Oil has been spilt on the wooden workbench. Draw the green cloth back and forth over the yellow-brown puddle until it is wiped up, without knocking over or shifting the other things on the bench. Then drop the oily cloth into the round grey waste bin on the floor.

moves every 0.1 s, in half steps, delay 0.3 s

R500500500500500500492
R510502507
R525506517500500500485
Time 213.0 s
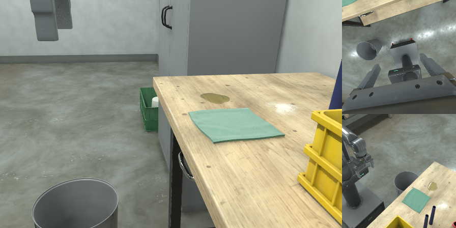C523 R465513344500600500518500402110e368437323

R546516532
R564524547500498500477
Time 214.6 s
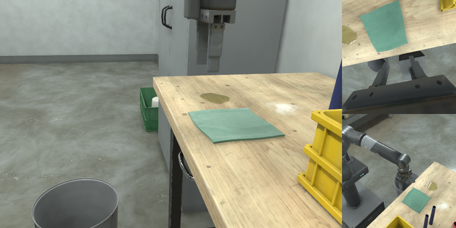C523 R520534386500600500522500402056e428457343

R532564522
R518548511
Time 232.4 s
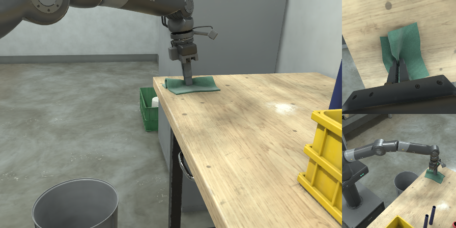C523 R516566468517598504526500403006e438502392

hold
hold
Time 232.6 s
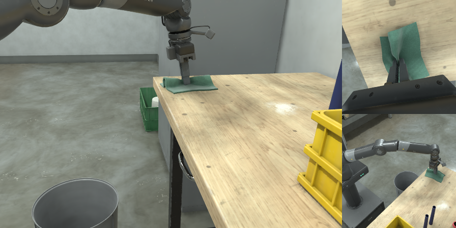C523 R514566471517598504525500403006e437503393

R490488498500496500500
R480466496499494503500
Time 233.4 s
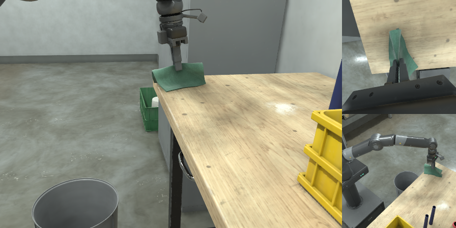C523 R507554469516599505531499405005e432492390

R394472510497486503500
R392486510497488503500
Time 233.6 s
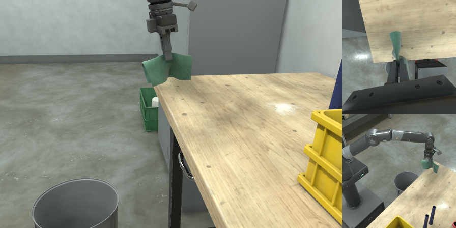C523 R497545469515599505536500407005e427483388

R393502512499486503500
R399520510499486503500
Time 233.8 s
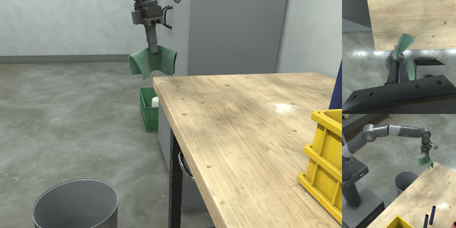C523 R486541470514599505541499409005e421475385

R407540508496486502500
R410560511496484502500
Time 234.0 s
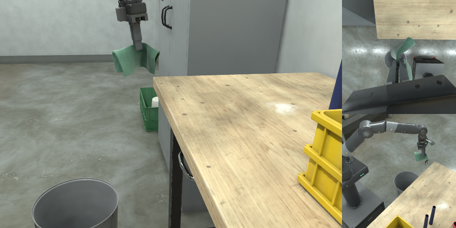C523 R474540471512599505545499411005e416469383

R421576510497484503500
R431584508497484503500
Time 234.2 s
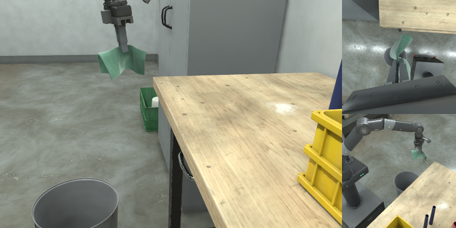C523 R466542471512599505549499413005e411465382

R440592504497484503500
R449598499499484503500
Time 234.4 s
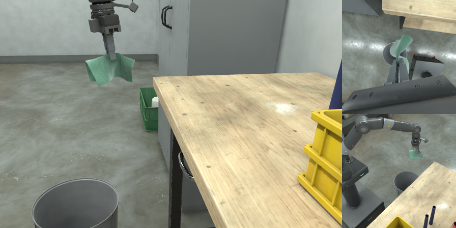C523 R453550473511599505555498416005e407464382

R454600497499484503500
R455600499497482503500
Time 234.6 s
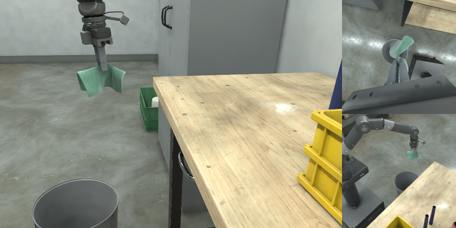C523 R448557473510599504559498419005e406465384

R457602498497482503500
R458602500499484503500
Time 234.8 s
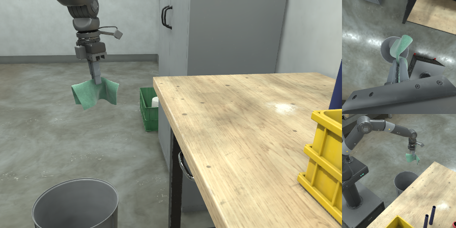C523 R443568473508600504563498423005e406466386

R458598500499486503500
R460596499499484503500e513542532
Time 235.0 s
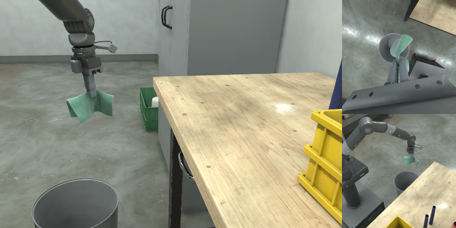C523 R436582473507600503570498428005e406469389

R461598502499484503500
R462600504499486503500
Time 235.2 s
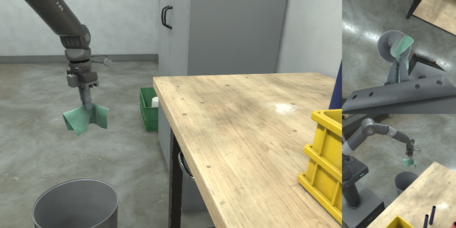C523 R432593473505600503573498432005e407473393

R462600504499486503500
R466598503498486501500
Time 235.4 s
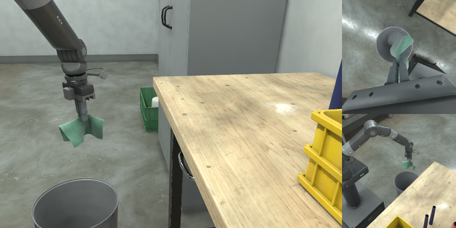C523 R428603473504600503577498437005e408478396

R466598503498486501500
R467600500499488503500
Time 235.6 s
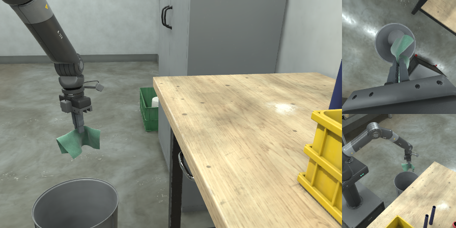C523 R424612474503600502580499440005e409484401

R471604498499488503500
R477606498499488503500
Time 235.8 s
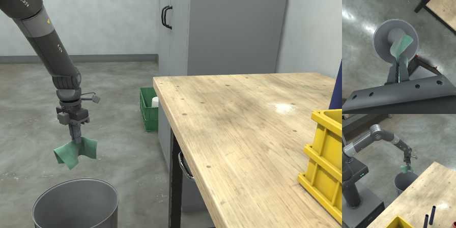C523 R420625474503600502584499445005e409490405

R486600498499490503500
R492590497500490500500
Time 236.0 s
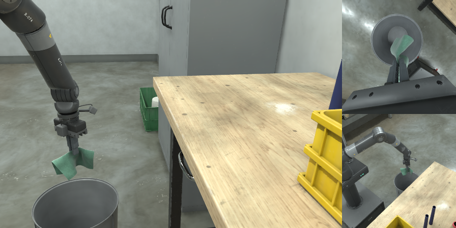C523 R416637474501600501586499449005e408497410

R495570498500490500500
R496548502501492502500
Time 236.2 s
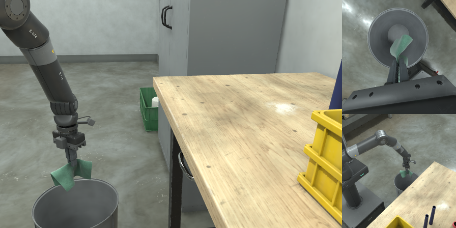C523 R414648474500600500588500453005e408506414

R498522501
R498506501
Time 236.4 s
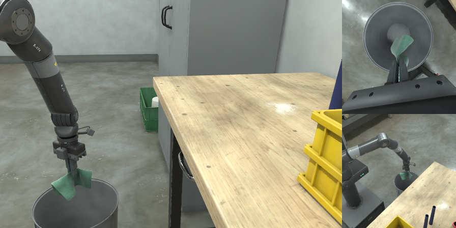C523 R413655473500600500589500455005e409514416

hold
hold
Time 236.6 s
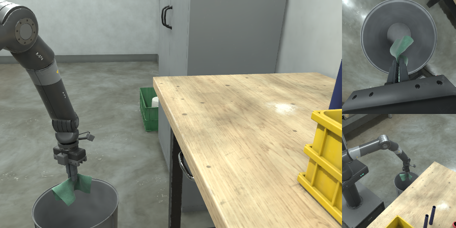C523 R413661473500600500591500458005e409519417

hold
R502496499500500500540
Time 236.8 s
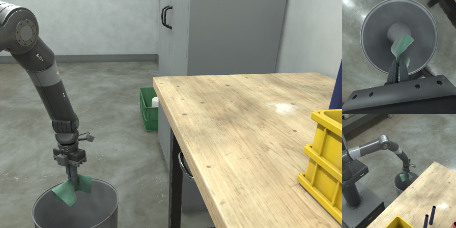C523 R413662474500600500591500458005e409520418

R502494499500500500540
R502492499500500500540
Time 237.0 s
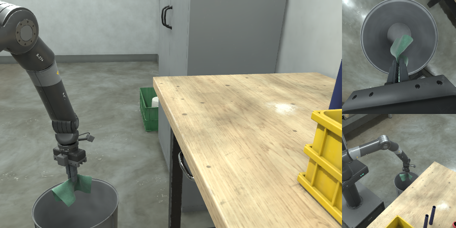C523 R413662474500600500591500458005e409520418

R500492500500500500540
R500490500500500500540
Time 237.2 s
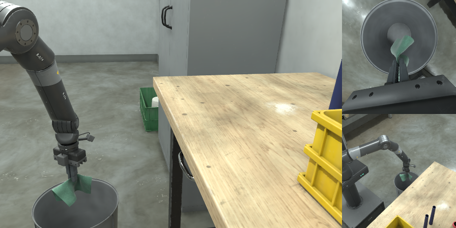C523 R413662473500600500591500458005e409520418

R500486500500500500540
R500480500500500500540
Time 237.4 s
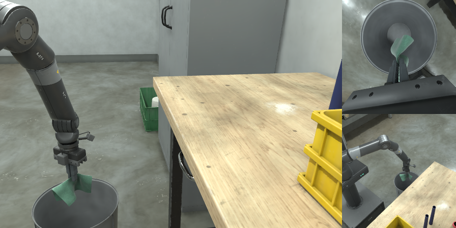C523 R413661473500600500591500458008e410519417

R499472498500500500540
R498464501500500500540
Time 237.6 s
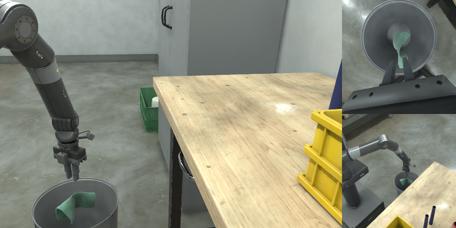C523 R413660473500600500591500458026e409518417

R499456503500500500540
R503440501500500500540
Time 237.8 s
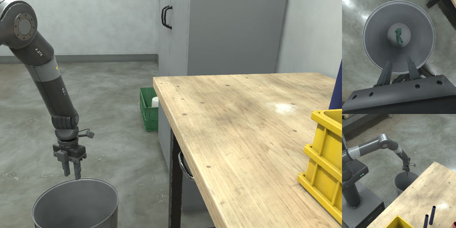C523 R413657473500600500591500458044e409516417

R505422497498500501540
R505416497498500501538
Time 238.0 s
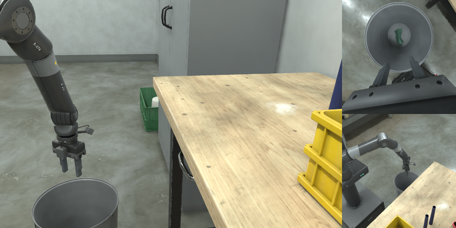C523 R413653474500600500591500458059e409513416

R504422498
R501438502
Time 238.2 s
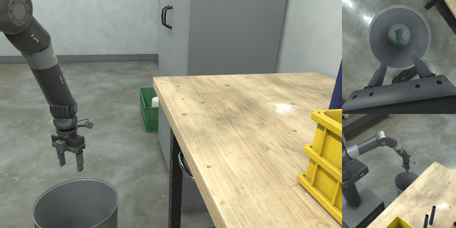C523 R413646474500600501591500458077e409508414

R499458503
R500480500
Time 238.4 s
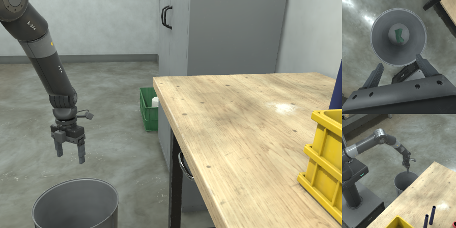C523 R414637473500600500591500458095e409501411

R500494500
hold
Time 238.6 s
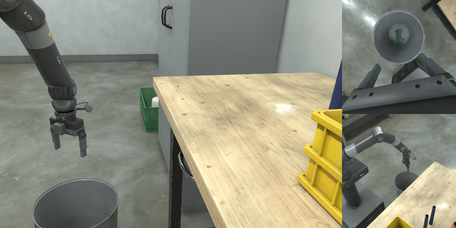C523 R414632473500600500591500458108e409496409

hold
hold
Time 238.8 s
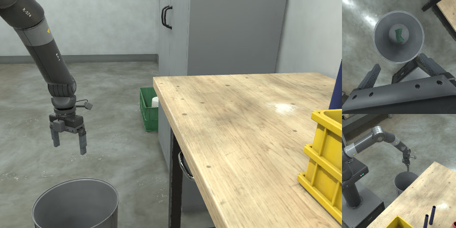C523 R414630474499600500591500458110e409495408

hold
hold
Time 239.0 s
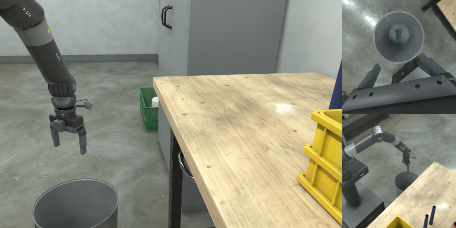C523 R414629474499600500591500458110e409495408

hold
hold
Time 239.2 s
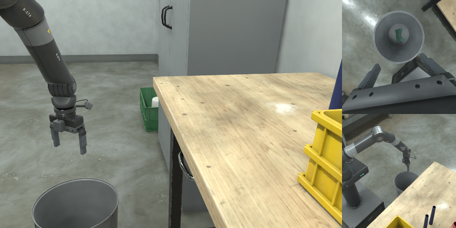C523 R414629474499600500591500458110e409495408

hold
hold
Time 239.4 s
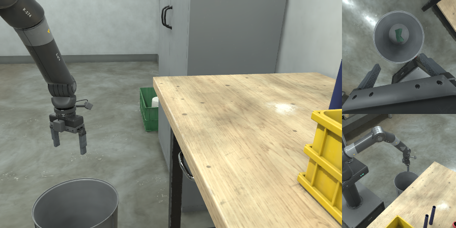C523 R414629474499600500591500458110e409495408

hold
hold
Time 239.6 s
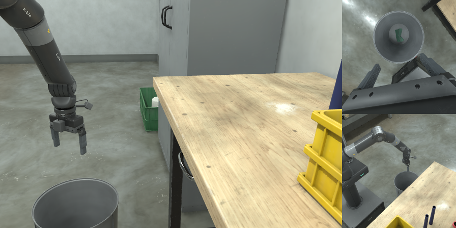C523 R414630474499600500591500458110e409495408

hold
hold
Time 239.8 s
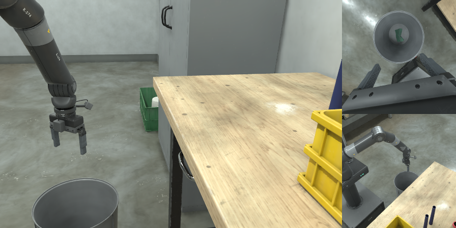C523 R414630474499600500591500458110e409495408

hold
hold
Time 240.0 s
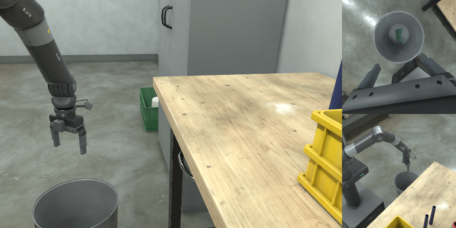C523 R414630474499600500591500458110e409495408

hold
hold
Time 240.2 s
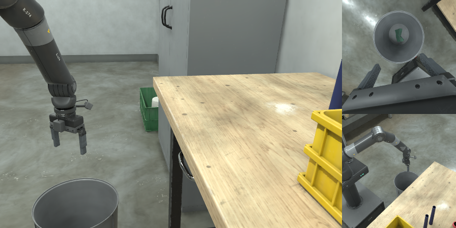C523 R414630474499600500591500458110e409495408

done
